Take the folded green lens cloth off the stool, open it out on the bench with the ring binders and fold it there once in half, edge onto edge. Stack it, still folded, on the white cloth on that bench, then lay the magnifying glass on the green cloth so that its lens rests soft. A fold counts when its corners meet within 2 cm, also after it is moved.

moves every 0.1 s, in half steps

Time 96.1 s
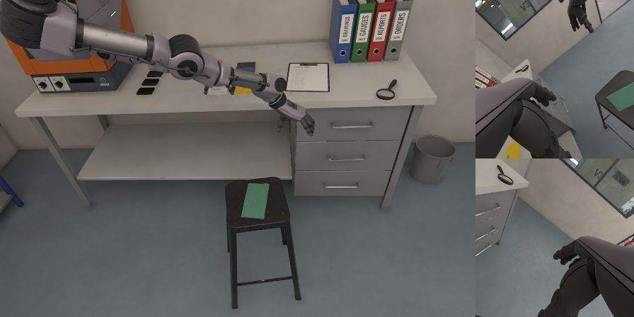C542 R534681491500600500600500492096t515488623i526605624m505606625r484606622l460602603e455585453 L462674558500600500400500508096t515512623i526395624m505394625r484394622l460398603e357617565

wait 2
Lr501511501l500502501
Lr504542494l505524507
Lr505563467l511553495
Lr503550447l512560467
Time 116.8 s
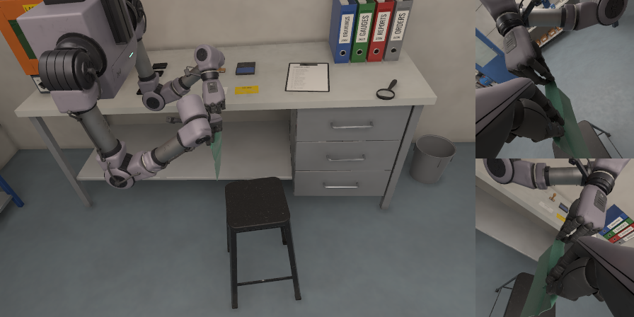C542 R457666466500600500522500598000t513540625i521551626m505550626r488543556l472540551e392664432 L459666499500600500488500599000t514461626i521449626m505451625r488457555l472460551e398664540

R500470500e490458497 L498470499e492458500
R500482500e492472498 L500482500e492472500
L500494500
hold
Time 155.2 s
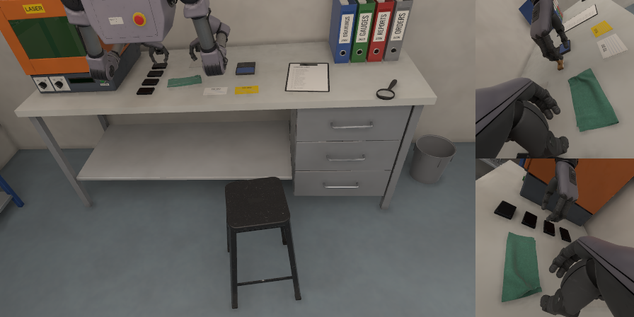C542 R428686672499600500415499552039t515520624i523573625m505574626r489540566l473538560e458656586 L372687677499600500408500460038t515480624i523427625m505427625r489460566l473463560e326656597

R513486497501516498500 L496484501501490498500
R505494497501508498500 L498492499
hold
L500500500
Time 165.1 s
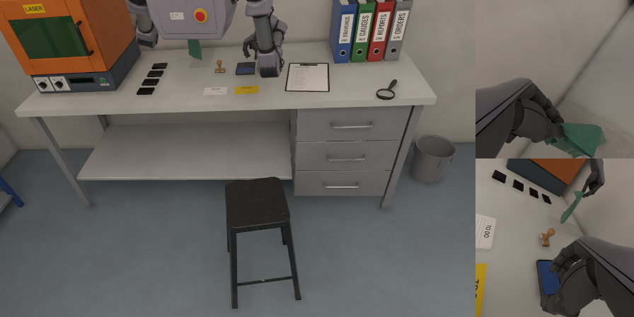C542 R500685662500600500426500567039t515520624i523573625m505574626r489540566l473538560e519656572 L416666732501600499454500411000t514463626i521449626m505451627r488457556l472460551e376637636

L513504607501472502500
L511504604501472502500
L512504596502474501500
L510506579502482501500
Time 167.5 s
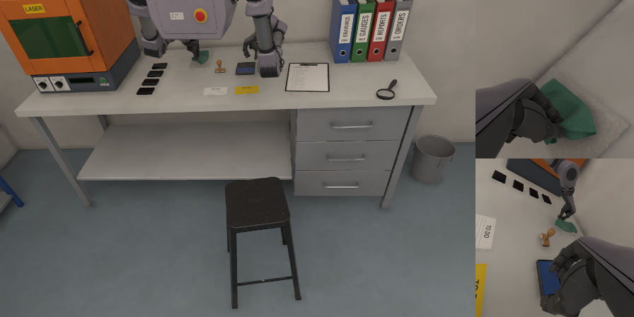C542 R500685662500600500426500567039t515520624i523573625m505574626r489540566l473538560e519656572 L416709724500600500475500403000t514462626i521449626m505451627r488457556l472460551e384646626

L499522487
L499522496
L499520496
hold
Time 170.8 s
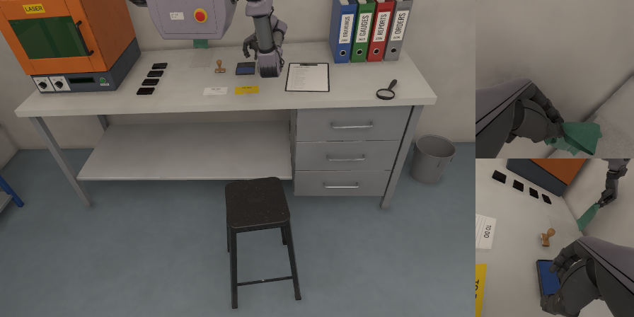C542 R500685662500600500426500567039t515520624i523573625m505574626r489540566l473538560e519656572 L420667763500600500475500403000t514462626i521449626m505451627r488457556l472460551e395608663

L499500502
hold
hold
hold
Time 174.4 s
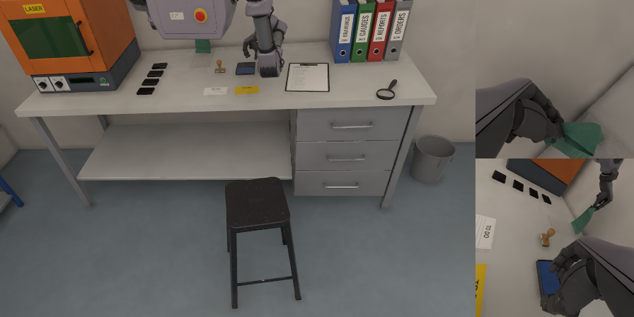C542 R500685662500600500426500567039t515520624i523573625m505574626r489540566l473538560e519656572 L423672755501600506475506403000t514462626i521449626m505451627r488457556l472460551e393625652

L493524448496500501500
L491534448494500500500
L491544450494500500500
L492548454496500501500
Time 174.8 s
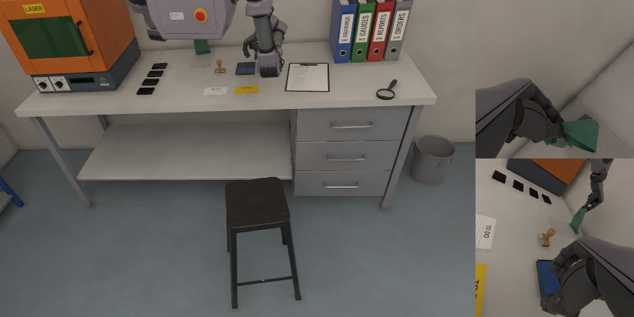C542 R500685662500600500426500567039t515520624i523573625m505574626r489540566l473538560e519656572 L421680744501600502475502403000t514462626i521449626m505451627r488457556l472460551e390634644

L492554461498500501500
L491558464498500501500
L490558466496500501500
L490558466
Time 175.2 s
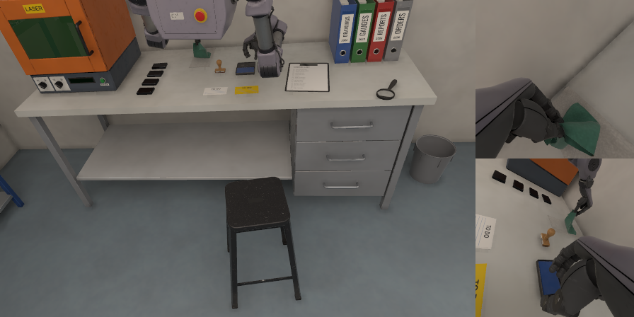C542 R500685662500600500426500567039t515520624i523573625m505574626r489540566l473538560e519656572 L419692736500600500475500403000t514462626i521449626m505451627r488457556l472460551e388639637

L492558467
L492558467
L492552467
L494546469
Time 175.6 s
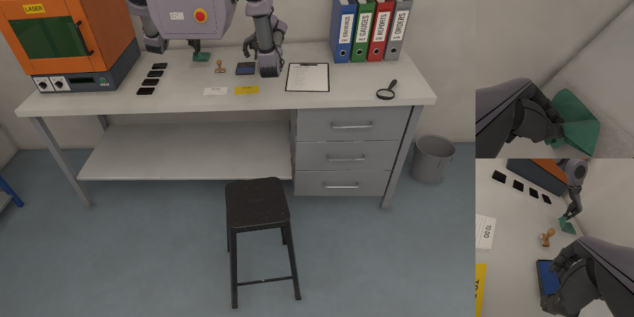C542 R500685662500600500426500567039t515520624i523573625m505574626r489540566l473538560e519656572 L418703729500600500475500403000t514462626i521449626m505451627r488457556l472460551e386643631

L494538469
L494532469
L493528471
L496524478
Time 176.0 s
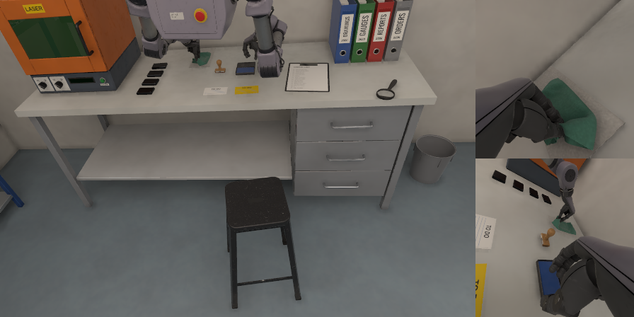C542 R500685662500600500426500567039t515520624i523573625m505574626r489540566l473538560e519656572 L417710723500600500475500403000t514462626i521449626m505451627r488457556l472460551e385647625

L498520485
L497518489
L498512493
hold
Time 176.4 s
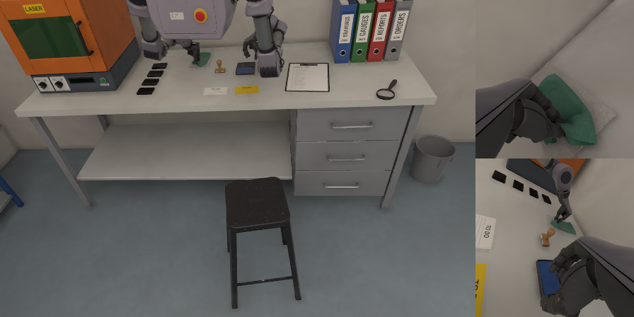C542 R500685662500600500426500567039t515520624i523573625m505574626r489540566l473538560e519656572 L416713721500600500475500403000t514462626i521449626m505451627r488457556l472460551e385648623

hold
hold
L500480500500502500500
L502458501500504500500
L501436502500506500500
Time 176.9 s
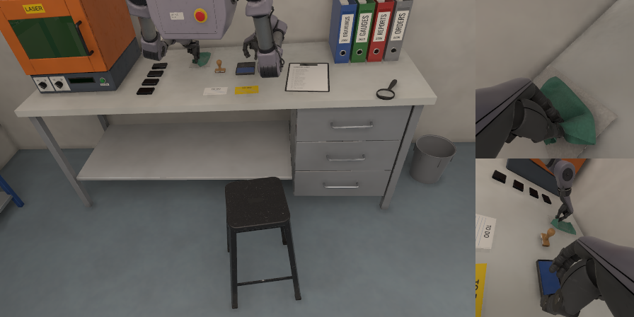C542 R500685662500600500426500567039t515520624i523573625m505574626r489540566l473538560e519656572 L416709721500600500473500404000t514462626i521449626m505451627r488457556l472460551e384648623

L501424502500506500500
L500414506500506500500
L501414511500506500500
L503414521502506499500
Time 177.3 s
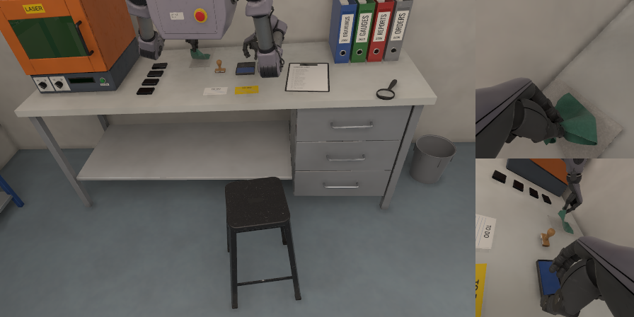C542 R500685662500600500426500567039t515520624i523573625m505574626r489540566l473538560e519656572 L416692722500600501469500405000t514462626i521449626m505451627r488457556l472460551e380646624

L506414531507504498500
L506422539509502496500
L508430548514500495500
L508442556518500494500
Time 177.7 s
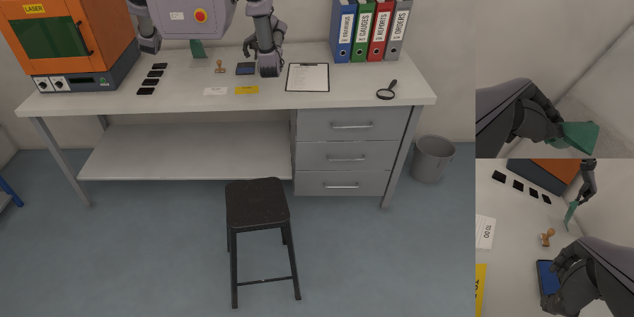C542 R500685662500600500426500567039t515520624i523573625m505574626r489540566l473538560e519656572 L418675730502600507468508406000t514462626i521449626m505451627r488457556l472460551e379642630

L509456560520498493500
L511472561520496493500
L512482565520496493500
L510488565522496494500
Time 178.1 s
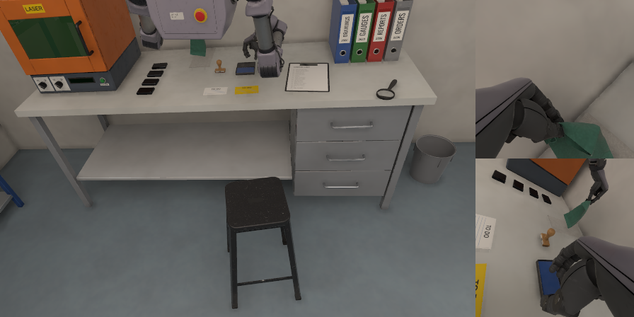C542 R500685662500600500426500567039t515520624i523573625m505574626r489540566l473538560e519656572 L420668744507597522470523407000t514462626i521449626m505451627r488457556l472460551e383639636

L508492564522496494500
L508496556520496495500
L509496550516496494500
L508500541514496495500
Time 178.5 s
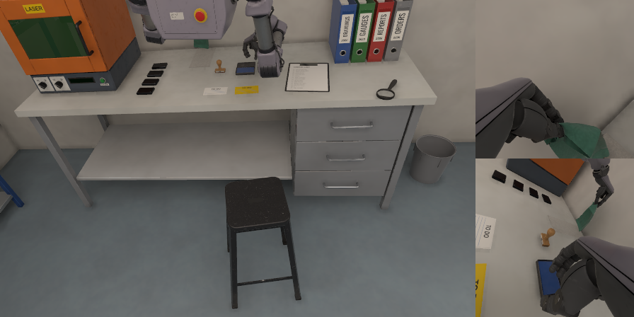C542 R500685662500600500426500567039t515520624i523573625m505574626r489540566l473538560e519656572 L422666757510593535474536411000t514462626i521449626m505451627r488457556l472460551e387635642

L505502536511498497500
L505502535509498498500
L505502536509498498500
L505504536509498498500
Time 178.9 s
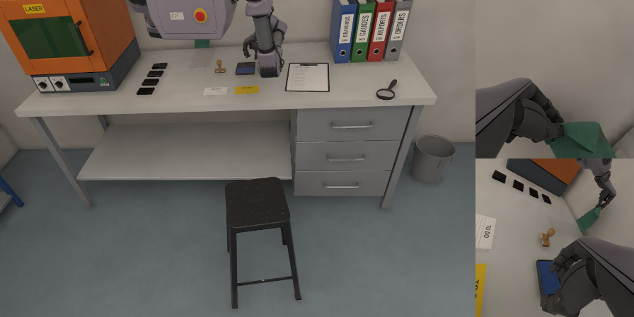C542 R500685662500600500426500567039t515520624i523573625m505574626r489540566l473538560e519656572 L423666765511590541476543413000t514462626i521449626m505451627r488457556l472460551e390631647

L505504535507498498500
L508504533507498498500
L505502528506498500500
L500504516
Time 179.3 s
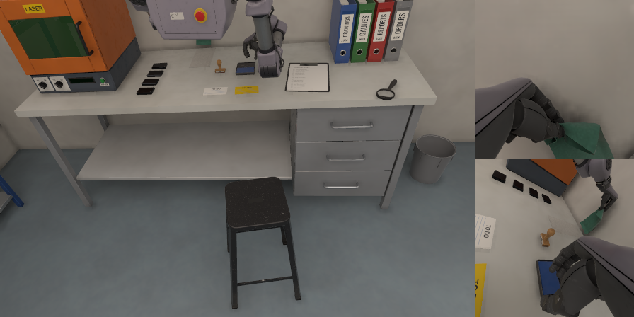C542 R500685662500600500426500567039t515520624i523573625m505574626r489540566l473538560e519656572 L424667772512588546477547415000t514462626i521449626m505451626r488457556l472460551e395624653

L498502506502498501500
hold
hold
hold
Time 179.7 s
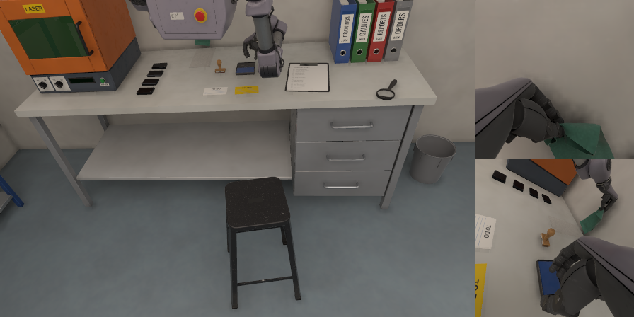C542 R500685662500600500426500567039t515520624i523573625m505574626r489540566l473538560e519656572 L424667773512588546478548415000t514462626i521449626m505451626r488457556l472460551e396624653

hold
hold
hold
hold
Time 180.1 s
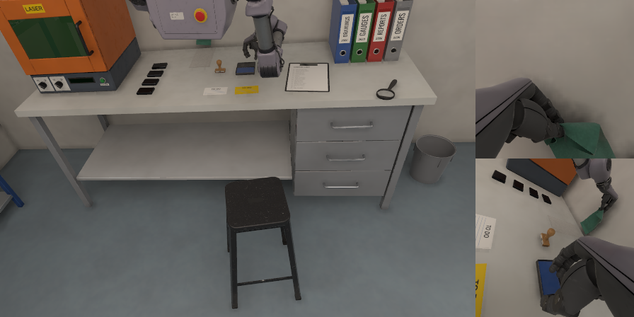C542 R500685662500600500426500567039t515520624i523573625m505574626r489540566l473538560e519656572 L424667773512588546478548415000t514462626i521449626m505451626r488457556l472460551e396624653

hold
hold
hold
hold
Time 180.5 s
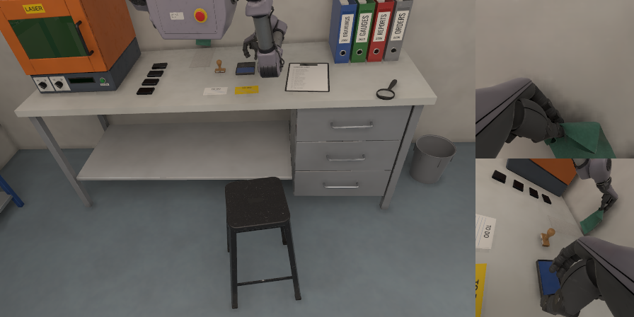C542 R500685662500600500426500567039t515520624i523573625m505574626r489540566l473538560e519656572 L424667773512588546478548415000t514462626i521449626m505451626r488457556l472460551e396624653

hold
hold
hold
hold
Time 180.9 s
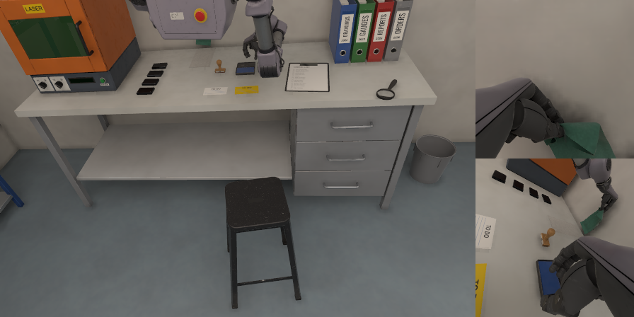C542 R500685662500600500426500567039t515520624i523573625m505574626r489540566l473538560e519656572 L424667773512588546478548415000t514462626i521449626m505451626r488457556l472460551e396624653

hold
hold
hold
L503510495498500499500
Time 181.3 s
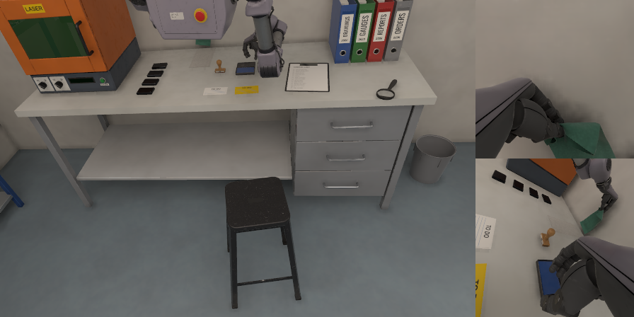C542 R500685662500600500426500567039t515520624i523573625m505574626r489540566l473538560e519656572 L424667773512588546478548415000t514462626i521449626m505451626r488457556l472460551e396624653

L507522489496500501500
L506530485496500501500
L504530485496500501500
L502530484493500502500
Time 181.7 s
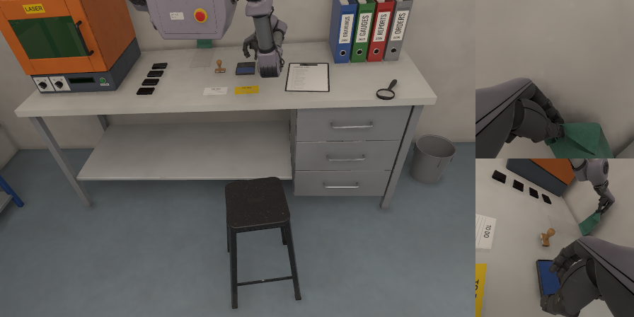C542 R500685662500600500426500567039t515520624i523573625m505574626r489540566l473538560e519656572 L425673770511589544478545414000t514462626i521449626m505451626r488457556l472460551e396625652

L501530482491500502500
L498528475489500503500
L496524468489502503500
L496520462487500503500
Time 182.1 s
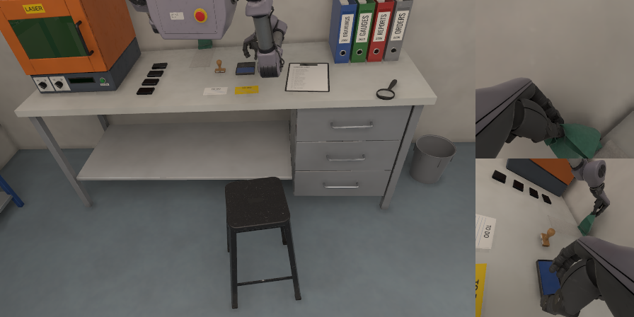C542 R500685662500600500426500567039t515520624i523573625m505574626r489540566l473538560e519656572 L425679765509592537477538411000t514462626i521449626m505451626r488457556l472460551e395629649

L495520455484500504500
L493522450482500506500
L490526445480500505500
L490534445481500503500
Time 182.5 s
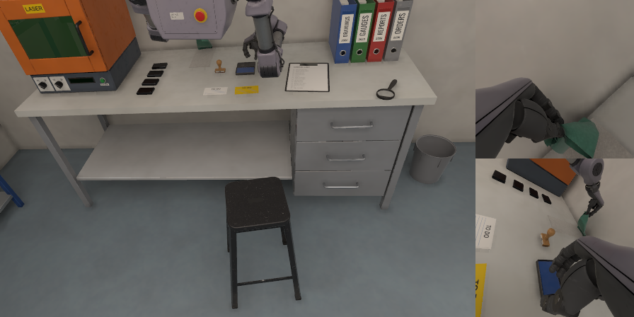C542 R500685662500600500426500567039t515520624i523573625m505574626r489540566l473538560e519656572 L423684754506596526476527407000t514462626i521449626m505451627r488457556l472460551e391635642

L490538445481500503500
L489542447482500504500
L489544449486500505500
L489548449486502505500
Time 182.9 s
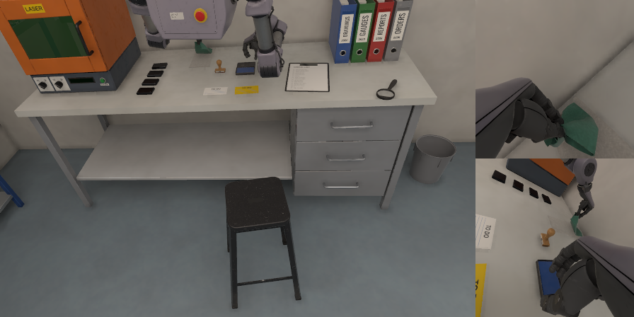C542 R500685662500600500426500567039t515520624i523573625m505574626r489540566l473538560e519656572 L421692742503599514476515404000t514462626i521449626m505451627r488457556l472460551e388640636

L490548452485500502500
L490548454485500502500
L492546454486500505500
L491544458489500503500
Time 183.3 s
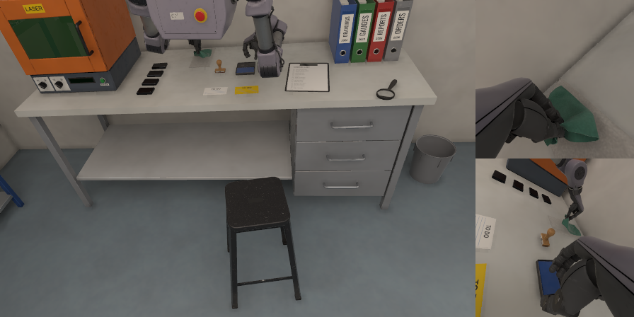C542 R500685662500600500426500567039t515520624i523573625m505574626r489540566l473538560e519656572 L419703732501600504475504403000t514462626i521449626m505451627r488457556l472460551e387644631

L491540463491500502500
L492536469
L493530473
L495524480
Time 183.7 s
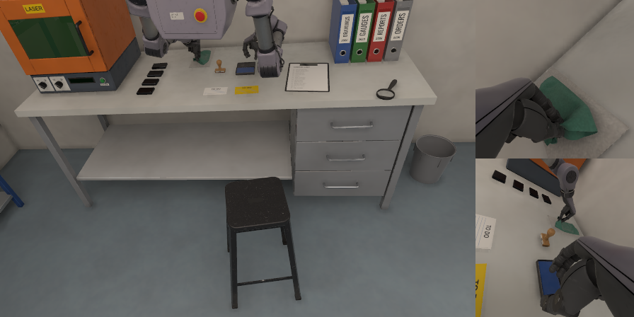C542 R500685662500600500426500567039t515520624i523573625m505574626r489540566l473538560e519656572 L417710724500600500475500403000t514462626i521449626m505451627r488457556l472460551e386646626

L496518484
L498510493
hold
L500500500
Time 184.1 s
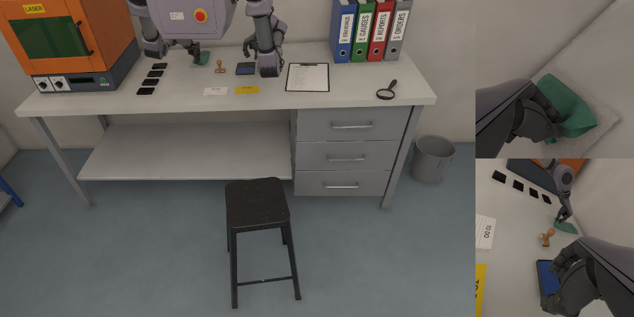C542 R500685662500600500426500567039t515520624i523573625m505574626r489540566l473538560e519656572 L417713723500600500475500403000t514462626i521449626m505451627r488457556l472460551e385647624

hold
Lt506459480i498520491
L499500498t504472488i499510496m500508493r500501502l500501502
L499500496t502498497i501491500m500489498r500503506l501502505
L498502493t501517499i502477500m500479500r500502506l500501505
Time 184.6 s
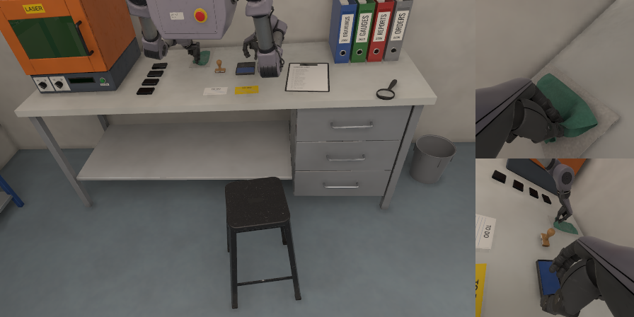C542 R500685662500600500426500567039t515520624i523573625m505574626r489540566l473538560e519656572 L416713722500600500475500403000t514461625i521447626m505447625r488458558l473461553e385647624

L498502493t501523499i502479500m500476500r500502507l500501505
L498500493t500520500i502483499r500501505l500501504
L500500494t500508499i501493499m500493499l500501503
L500500494t500501500i500498500m500499500
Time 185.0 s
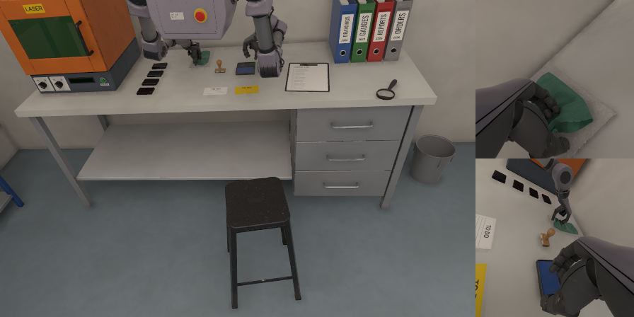C542 R500685662500600500426500567039t515520624i523573625m505574626r489540566l473538560e519656572 L416713721500600500475500403042t515482624i523425625m505424625r489460565l473463559e384648622

L498500493
L498500493
L498500493
L498500493
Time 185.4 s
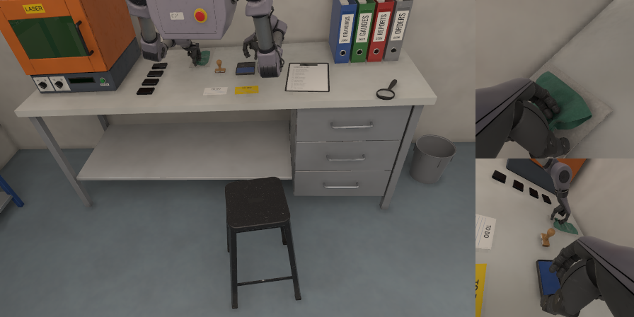C542 R500685662500600500426500567039t515520624i523573625m505574626r489540566l473538560e519656572 L416713719500600500475500403041t515481624i523425626m505425625r489460566l473463559e384648621

L498500493
L498500493
L500500494
L498500493
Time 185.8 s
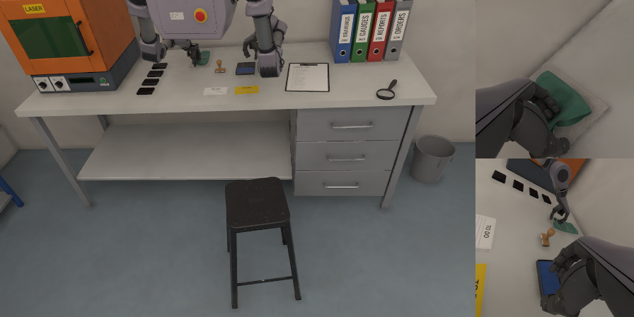C542 R500685662500600500426500567039t515520624i523573625m505574626r489540566l473538560e519656572 L415713718500600500475500403041t515481624i523425626m505425625r489460566l473463559e383649619

L498498493
L499486496
L501468498
L500450500500502500500
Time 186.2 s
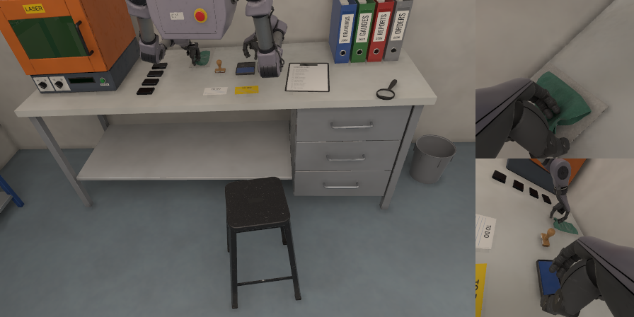C542 R500685662500600500426500567039t515520624i523573625m505574626r489540566l473538560e519656572 L415710717500600500475500403041t515481624i523425626m505425625r489460566l473463559e382649618

L495438495500504500500
L482432481500514500500
L466430464498524499500
L455428453498532499500
